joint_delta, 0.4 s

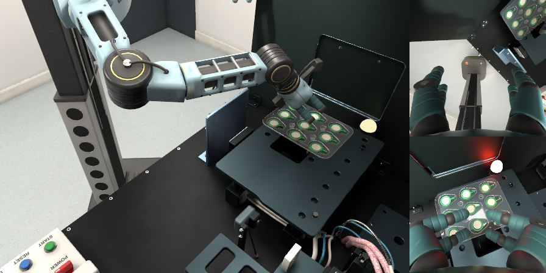R joints 43 59 -46 86 -106 51 -99, 616 -338 230, 56 26 -79, 42 -91 0, 24, tips 19 -20 109, 19 20 109, -19 20 109, -19 -20 109. L joints 102 1 -79 71 -82 104 -17, 452 -64 443, 0 0 -100, 0 -100 0, 112, tips 19 66 131, 19 -66 131, -19 -66 131, -19 66 131. Torso joints 834. Camera 329 -1003 786, 2 72 -70, 100 -3 -1

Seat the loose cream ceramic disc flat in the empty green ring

R465432474404483420449486t500507500i500493500m500493500r500507500 L500500500501500500501500
